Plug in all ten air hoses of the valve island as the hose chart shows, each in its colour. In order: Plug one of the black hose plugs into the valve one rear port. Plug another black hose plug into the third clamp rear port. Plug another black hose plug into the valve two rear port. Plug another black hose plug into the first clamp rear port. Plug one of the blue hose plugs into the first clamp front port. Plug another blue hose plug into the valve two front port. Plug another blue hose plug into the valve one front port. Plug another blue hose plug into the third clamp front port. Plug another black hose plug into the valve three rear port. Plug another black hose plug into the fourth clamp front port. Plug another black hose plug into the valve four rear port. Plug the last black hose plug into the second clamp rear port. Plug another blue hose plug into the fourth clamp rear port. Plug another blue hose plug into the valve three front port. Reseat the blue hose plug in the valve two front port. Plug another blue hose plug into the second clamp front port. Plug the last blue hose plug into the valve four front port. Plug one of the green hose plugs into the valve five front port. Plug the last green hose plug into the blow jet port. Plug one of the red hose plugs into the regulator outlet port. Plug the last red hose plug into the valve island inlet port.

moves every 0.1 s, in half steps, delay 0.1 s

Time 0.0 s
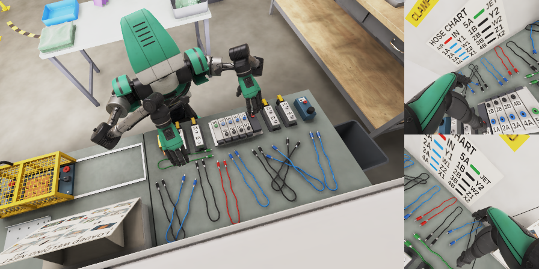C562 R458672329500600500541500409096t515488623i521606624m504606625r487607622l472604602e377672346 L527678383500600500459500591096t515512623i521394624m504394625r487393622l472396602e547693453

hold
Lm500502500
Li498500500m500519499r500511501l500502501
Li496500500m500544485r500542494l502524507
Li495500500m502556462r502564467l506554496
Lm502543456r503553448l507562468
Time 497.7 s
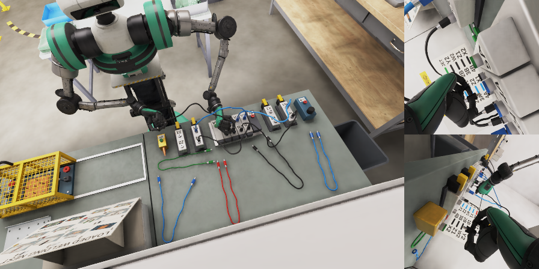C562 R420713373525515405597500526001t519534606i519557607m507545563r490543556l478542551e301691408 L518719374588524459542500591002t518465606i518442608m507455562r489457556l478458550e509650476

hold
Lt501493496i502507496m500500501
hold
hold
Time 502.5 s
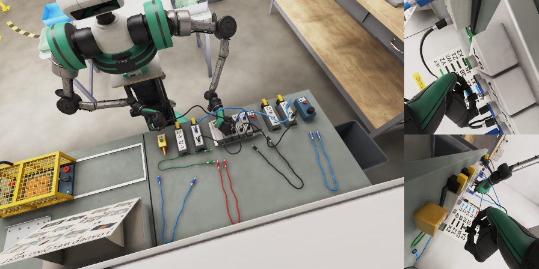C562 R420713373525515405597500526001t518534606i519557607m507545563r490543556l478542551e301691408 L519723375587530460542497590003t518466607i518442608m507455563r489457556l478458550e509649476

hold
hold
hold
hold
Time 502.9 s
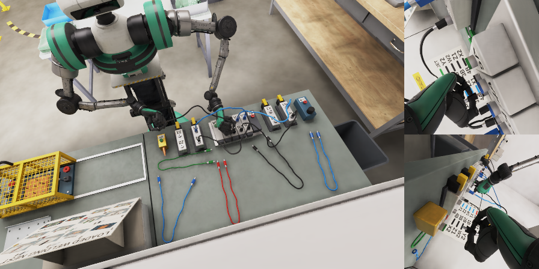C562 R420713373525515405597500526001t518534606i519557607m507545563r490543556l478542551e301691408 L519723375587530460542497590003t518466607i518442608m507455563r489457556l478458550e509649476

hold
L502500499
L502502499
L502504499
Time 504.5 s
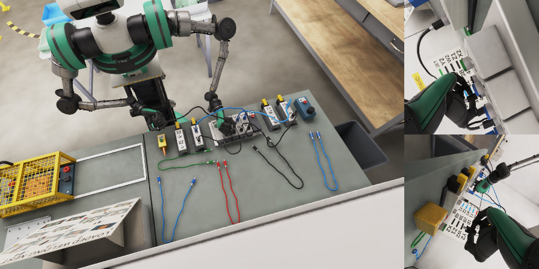C562 R419713373525515405597500526001t518534606i519557607m507545563r490543556l478542551e301691408 L519724374587530460542497591003t517466607i518442608m507455563r489457556l478458550e508651475

hold
hold
hold
hold
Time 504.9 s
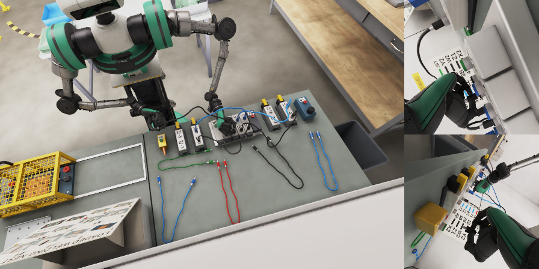C562 R419713373525515405597500526001t518534606i519557607m507545563r490543556l478542551e301691408 L519724374587530460542497591003t517466607i518442608m507455563r489457556l478458550e508651475

hold
hold
hold
hold
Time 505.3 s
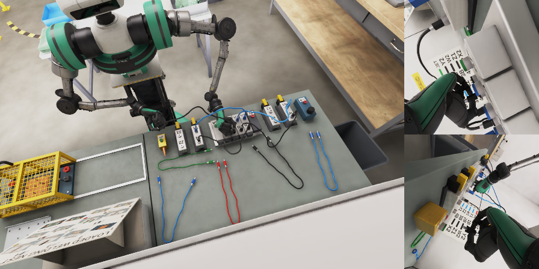C562 R419713373525515405597500526001t518534606i519557607m507545563r490543556l478542551e301691408 L519724374587530460542497591003t517466607i518442608m507455563r489457556l478458550e508651475

hold
hold
hold
hold
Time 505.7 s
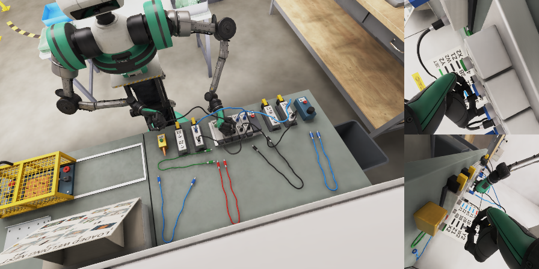C562 R419713373525515405597500526001t518534606i519557607m507545563r490543556l478542551e301691408 L519724374587530460542497591003t517466607i518442608m507455563r489457556l478458550e508651475

hold
hold
hold
hold
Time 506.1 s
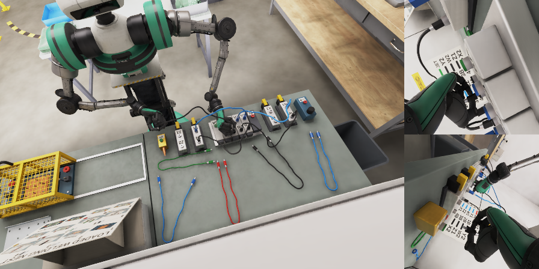C562 R419713373525515405597500526001t518534606i519557607m507545563r490543556l478542551e301691408 L519724374587530460542497591003t517466607i518442608m507455563r489457556l478458550e508651475

hold
hold
hold
hold
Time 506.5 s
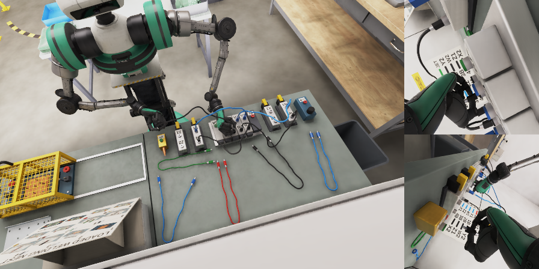C562 R419713373525515405597500526001t518534606i519557607m507545563r490543556l478542551e301691408 L519724374587530460542497591003t517466607i518442608m507455563r489457556l478458550e508651475

hold
hold
L500512500
L500516500
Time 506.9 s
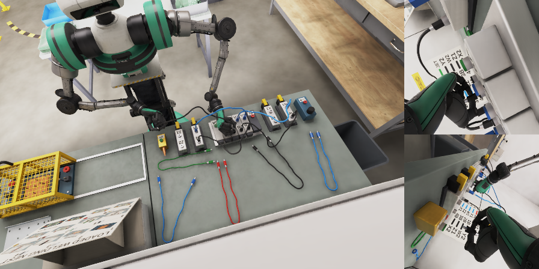C562 R419713373525515405597500526001t518534606i519557607m507545563r490543556l478542551e301691408 L519725374587530460542497591003t517466607i518442608m507455563r489457556l478458550e508651475

L498518501
L499518503
L499520503
L501520502
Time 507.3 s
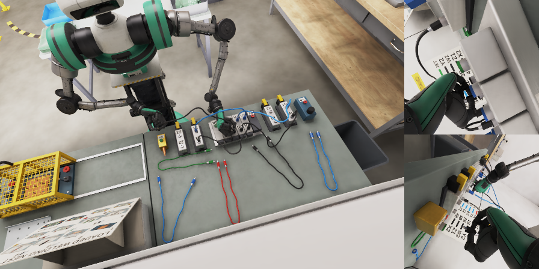C562 R419713373525515405597500526001t518534606i519557607m507545563r490543556l478542551e301691408 L519726374587530460542497591003t516466607i518442608m507455563r489457556l478458550e508653475

L501518502
L499518503
L499520503
Rt502515493i503485490
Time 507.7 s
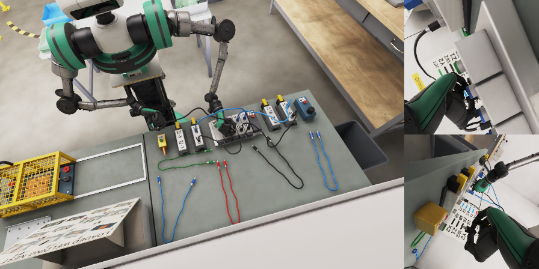C562 R419713373525515405597500526001t518534606i519557607m507545563r490543556l478542551e301691408 L519727374587529460542497591003t515466606i518442608m507455563r489457556l478458550e508654475

L498520501
Lt505483490
hold
hold
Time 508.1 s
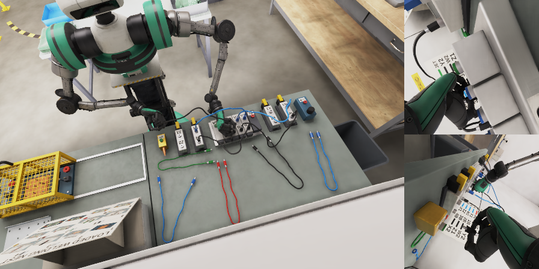C562 R419713373525515405597500526001t518534606i519557607m507545563r490543556l478542551e301691408 L519727374587529460542498591003t514466606i518442608m507455563r489457556l478458550e508654475

hold
hold
hold
hold
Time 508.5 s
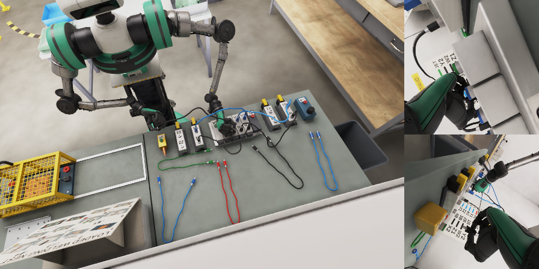C562 R419713373525515405597500526001t518534606i519557607m507545563r490543556l478542551e301691408 L519727374587529460542498591003t513466606i518442608m507455563r489457556l478458550e508654475

L499512503
L499506503
L498500501
L498496501
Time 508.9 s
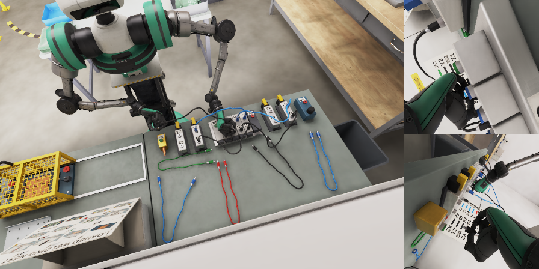C562 R419713373525515405597500526001t518534606i519557607m507545563r490543556l478542551e301691408 L519727374587530460542497591003t514466606i518442608m507455563r489457556l478458550e508653475

L498490501
L498486501t505486492i503514492
L500486500t504488493i503512493
Lt503486492i503514492
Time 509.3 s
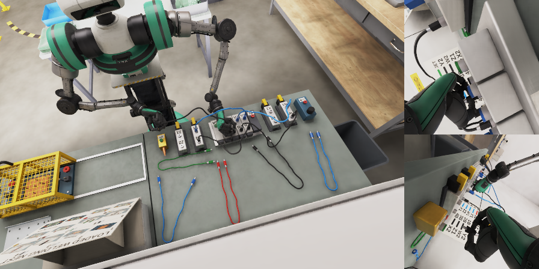C562 R420713373525516405597500526001t518534606i519557607m507545563r490543556l478542551e301691407 L519726374587531460543497590003t517466607i520442608m507455563r489457556l478458550e508652475

L498494501t502484491i502515490
Lt500483490i499516488
hold
hold
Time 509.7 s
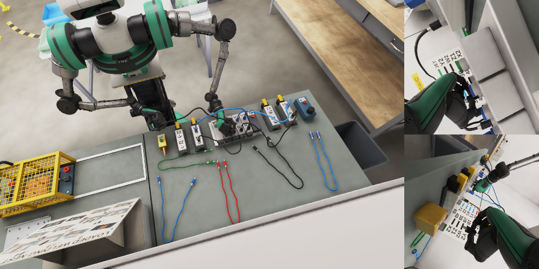C562 R420713373525515405597500526001t518534606i519557607m507545563r490543556l478542551e301691407 L519726374587530460542497590002t517465606i519442609m507455563r489457556l478458550e508652475

hold
hold
hold
hold
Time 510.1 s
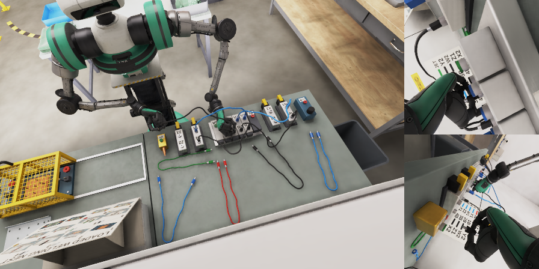C562 R420713373525515405597500526001t518534606i519557607m507545563r490543556l478542551e301691407 L519726374587530460542497591002t517465606i519442609m507455563r489457556l478458550e508652475

hold
hold
hold
hold
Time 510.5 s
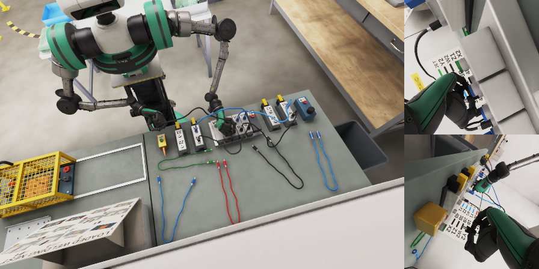C562 R420713373525515405597500526001t518534606i519557607m507545563r490543556l478542551e301691407 L519726374587530460542497591002t517465606i519442609m507455563r489457556l478458550e508652475

hold
hold
hold
hold
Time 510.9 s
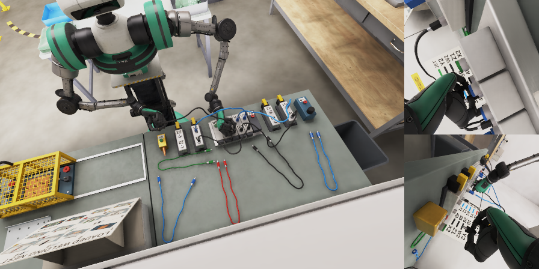C562 R420713373525515405597500526001t518534606i519557607m507545563r490543556l478542551e301691407 L519726374587530460542497591002t517465606i519442609m507455563r489457556l478458550e508652475

Lt500484490i503517488
hold
hold
hold
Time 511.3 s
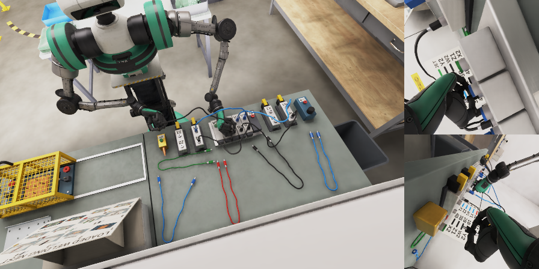C562 R420713373525516405597500526001t518534606i519557607m507545563r490543556l478542551e301691407 L519726374587530460542497591002t517465606i519442609m507455563r489457556l478458550e508652475

hold
hold
hold
hold
